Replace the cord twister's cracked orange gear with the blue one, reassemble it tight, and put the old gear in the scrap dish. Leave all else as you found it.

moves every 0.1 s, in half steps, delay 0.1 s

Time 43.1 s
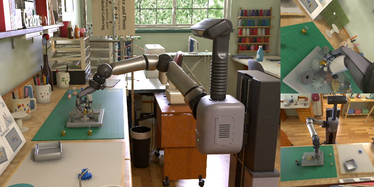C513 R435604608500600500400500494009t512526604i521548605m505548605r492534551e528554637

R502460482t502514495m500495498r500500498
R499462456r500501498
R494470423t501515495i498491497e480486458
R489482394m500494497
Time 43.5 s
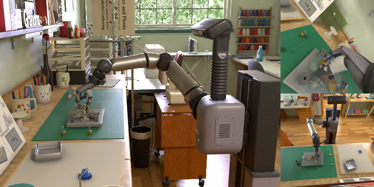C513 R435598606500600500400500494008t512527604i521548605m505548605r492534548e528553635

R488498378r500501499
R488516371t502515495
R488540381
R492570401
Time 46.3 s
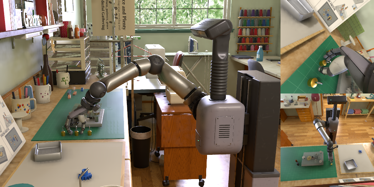C513 R431617574500600500400500494029t513518604i520561605m506560605r492534555e516553614

R506400509
R519398532e531480536
R532414567
R548444600
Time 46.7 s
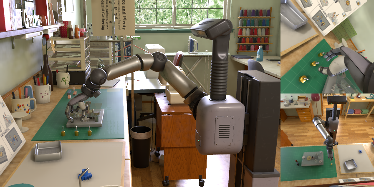C513 R433602576500600500400500494029t513518604i520561605m506560605r492534555e519550616

R557470620
R562488626
R562496626e573520602
R555504612
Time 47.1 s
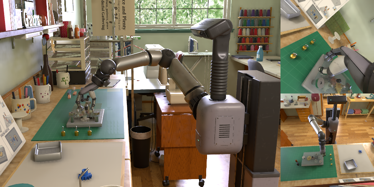C513 R441597596500600500400500494029t513518604i520561605m506560605r492534555e530548631

R543514589
R529518558
R515514527
R506506509
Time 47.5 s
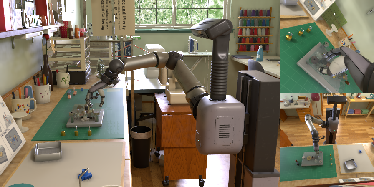C513 R448599611500600500400500494029t513518604i520561605m506560605r492534555e539552644

hold
hold
hold
R514520500
R527538496
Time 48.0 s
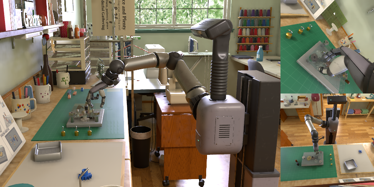C513 R448600612500600500400500494029t513518604i520561605m506560605r492534555e540553645

R533538472
R530522441
R515506416e486474467
R499500405
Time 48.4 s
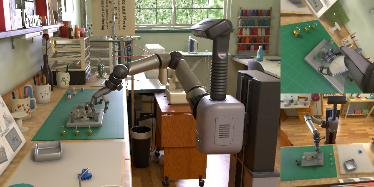C513 R453605609500600500400500495031t513518604i517565606m506560605r492534555e542552646

R474500417i503490499
R454500450i501491499m501493499
R446498509i500498500
R453500555m500499500
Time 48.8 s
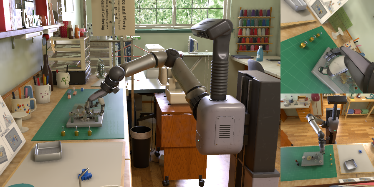C513 R448605596500600501400500494029t513518604i520559605m505561605r492534555e536549638

R477500581
R504498584i500501500e523532552
R536500572t492502500
R557500548t487506500
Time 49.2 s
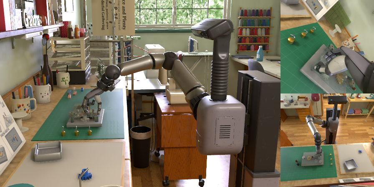C513 R445605607500600500400500494037t525510605i520560605m505560605r492534555e534553641

R559500491500498500500t490507499
R546496442t496502500
R522498414t499500500
R500498406
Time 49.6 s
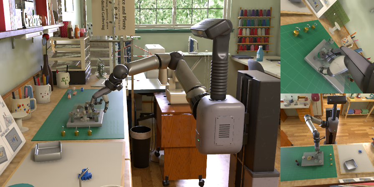C513 R453605608500600500400500495032t511518604i518567606m505560605r492534555e541553646

R474500420i501488499
R453500452i501491499e446502462
R444498508i500498500m501495499
R453500555m500499500
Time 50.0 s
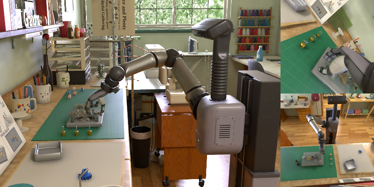C513 R448605596500600501400500494029t512518604i520559605m505561605r492534555e536549638

R480500580i500502500
R505498585i500501500
R533498573t492503500
R555500547t487506500e553516550
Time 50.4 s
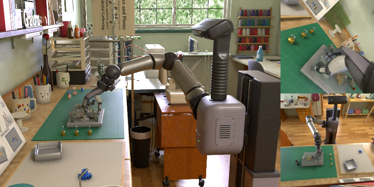C513 R445605607500600500400500494037t523510605i520560605m505560605r492534555e534553641

R559500491t492506499
R549498441t497502500
R524498415
R500500406
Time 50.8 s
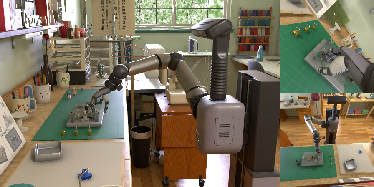C513 R453605608499600500400500495032t512518604i518566606m505560605r492534555e541554647

R473500419i501489500
R453498449i501491500
R446498509i500498500m501495499
R453500555m500499500e480530515
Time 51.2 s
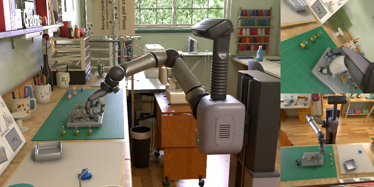C513 R448605596500600501400500494029t512518605i520559606m505561605r492534555e535549638

R480500580i500501500
R504498584i500501500
R533500573t492502500
R554500548t485508499
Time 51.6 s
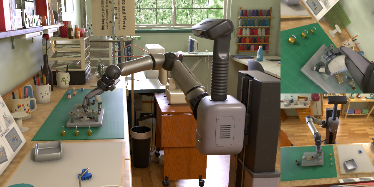C513 R445605607500600500400500494039t524509605i520560605m505560605r492534555e534554642

R558502493t491508498
R548498443t497503499e518484498
R524496415t500500501e490474472
R499498405t502499501e470472456
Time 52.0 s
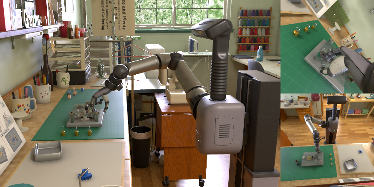C513 R453605608499600500400499495032t511519604i517567606m505560605r492534555e541554647

R473498419i503489499
R453498452i501491499
R446498509i500498500m501495499
R453502555m500499499
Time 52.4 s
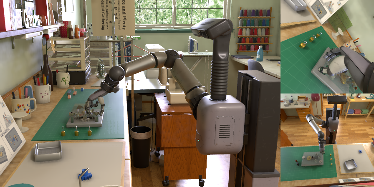C513 R448605596500600501400500494029t513518605i520559605m505561606r492534555e535550639

R478500579i500501500
R504498584i500501500e525530548
R533500573t492503500e544526553
R554500548t486508499e555518551
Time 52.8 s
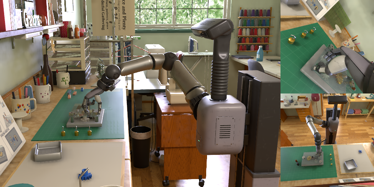C513 R445605607500600500400500494039t525508605i520560605m505560605r492534555e534553642

R558502493t490509498
R549496441t496502499
R525496413t499500500
R500498406
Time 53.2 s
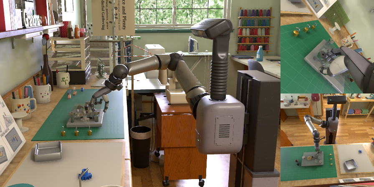C513 R453605608500600500400500495032t511519604i518567606m505560605r492534555e541554647

R473500422i501488499
R453498452i501491499m501492499
R444498508i500498500m501495500e458518487
R454500554
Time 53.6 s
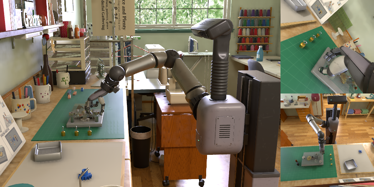C513 R448605597500600501400500494029t512518604i520559605m505561605r492534555e535550639

R480500580i500502500m501500500
R504498584t499500500i500501500m500501500
R533500573t492502500
R554500548t487508500
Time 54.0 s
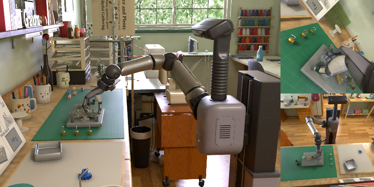C513 R445605607500600500400500494039t523509605i520560605m506560605r492534555e534554642

R557502490t492507499e541500525
R547496440t497503500e518486498
R522496414t499501500
R499498408
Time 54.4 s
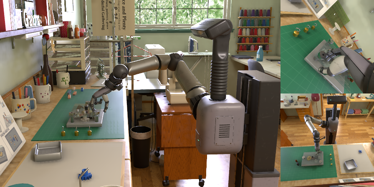C513 R453605608500600500400500495033t512519604i518568606m505561605r492534555e541555648

R474500424t501499500i501488499m500499500
R454500457i500493499m501492499
R443498513i500499500
R452500554
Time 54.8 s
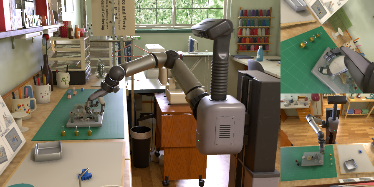C513 R448605597500600501400500494029t513518604i520559605m505561605r492534555e535550639

R478498579e506532538
R505498583
R534500571t492504500
R552502545t488512499
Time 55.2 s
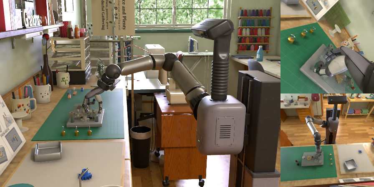C513 R445604608500600500400500494038t518509605i520560605m505560605r492534555e534554643

R558502486
R546496446t498502500
R509496443
R478500461t501499501
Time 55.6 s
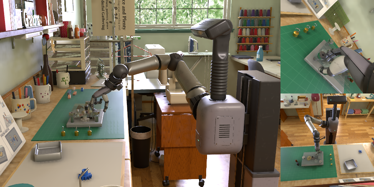C513 R452605608500600500400500494032t512519604i518567606m505560605r492534555e541555648

R474500478t501499500i501490499
Ri500492499
Ri500498500
hold
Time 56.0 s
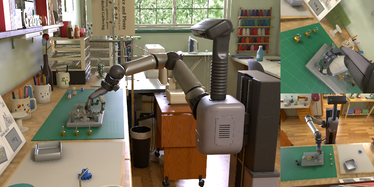C513 R449605604500600500400500494029t512518605i520559605m505560605r492534555e537553643

Ri500502500
Ri500501500
R511498498e505506511
R531500501
R536500486
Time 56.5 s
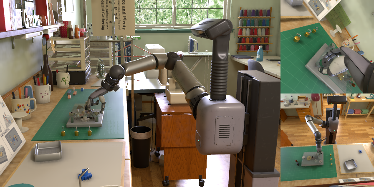C513 R450605604500600500400500494030t512518604i520561605m505560605r492534555e537553644

R522500457
R496500442
R462500448i500495499m500491498
R444498486i500499500m500492498
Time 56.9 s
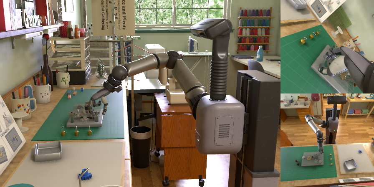C513 R452605598500600500400500494031t512518604i520561605m506563606r492534555e538551643

R446500534m500498499
R467500567m500501500e495530525
R491498585e516534544
R519498580t494502500
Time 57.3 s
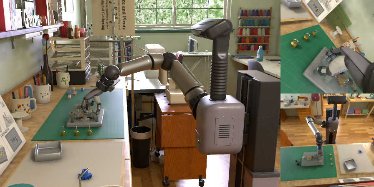C513 R444605602500600499400500494033t522515605i520561605m505560605r492534555e533553640

R546502565t489506500
R557502519t490513499
R555500462t497504499
R536496425t499501500
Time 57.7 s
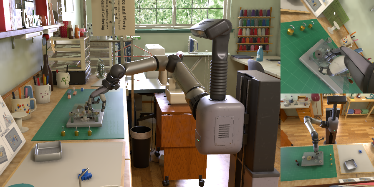C513 R450605612500600499400500494029t512519605i520561605m505560605r492534555e539556648

R513498410t501499500e480470462
R488500415
R463500437i500489499
R445496485i500497499m500492499
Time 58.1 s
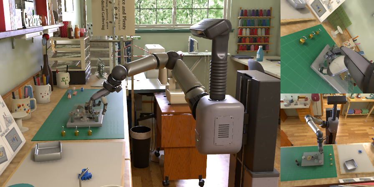C513 R451605599500600500400500494031t512519604i520562606m505564605r492534555e538552643

R446498534m500498500
R464500568i500501500
R492500584
R519500580e533530551
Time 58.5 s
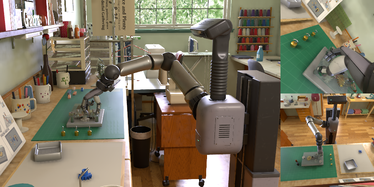C513 R444605602500600499400500494031t521516605i520560605m505560605r492534555e533553640

R547502566t486504500
R556502524t487511499
R555500465t497504499
R527496439t500501500
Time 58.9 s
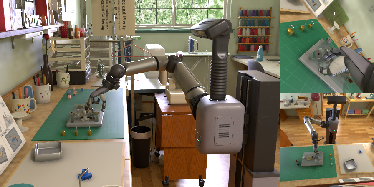C513 R450605612500600499400500494029t511518604i520560605m505560605r492534555e539557648

R489498449t502499500
R473500465
R478498483i501491499
hold
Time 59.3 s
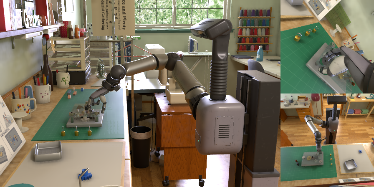C513 R450605604500600500400500494030t513518604i520561605m505560605r492534555e538554645

Ri500499500
R500500500i500501500
hold
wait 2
R522498500
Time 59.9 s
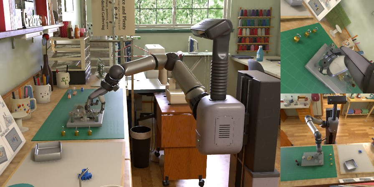C513 R449605604500600500400500494030t513518604i520560605m505560605r492534555e537554644

R538500494e525504520
R535500470e514496504
R512500446
R479500445i499495500
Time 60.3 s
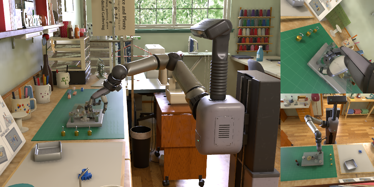C513 R452605604500600500400499494035t513518604i521565605m505567606r492534555e539554646

R451500465m500490498
R442498511
R454500551m500499500
R479498578i500501500m500501500
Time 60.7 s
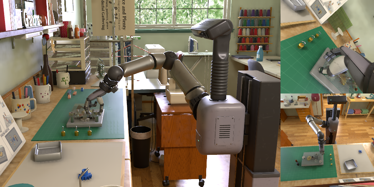C513 R447605598500600500400500494029t513518604i520560605m505559605r492534555e533552640

R504498584m500502501e524530547
R533500573t492503500e542526555
R554502548t486510500e552520552
R557502490t493507500
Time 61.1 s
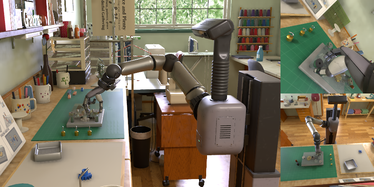C513 R446604609500600500400500494036t517512605i520561605m505561605r492534555e536556646

R549498441t498502500
R525496413
R499498408i501497500
R473500426i501488499
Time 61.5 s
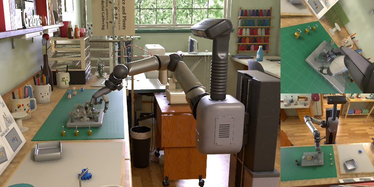C513 R453605606499600500400499494035t512518605i519571606m505562606r492534555e540555647

R451498458m501491498
R444498511i500499500e461516486
R454502554
R478500579m500501500
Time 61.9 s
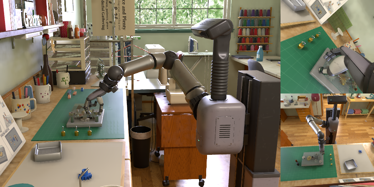C513 R447605597500600500400500494029t512518605i520560605m505560605r492534555e533552639

R504498584m500501500
R533500573t492503500
R554502546t487511499
R558502489e540502527
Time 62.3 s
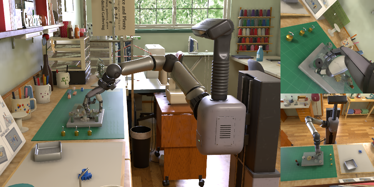C513 R446604610500600500400500494035t516513605i520561605m506561605r492534555e536556646

R546498446t498502500e516490501
R507496442
R476498460t501499500
R473498475i501490499
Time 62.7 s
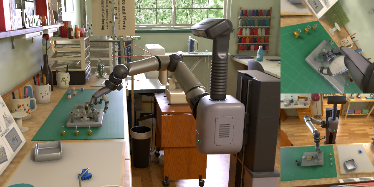C513 R452605607500600500400500494034t512519605i519569606m506561605r492534555e540556648

Ri500492499m500499500
Ri500498499
Ri500501500
hold
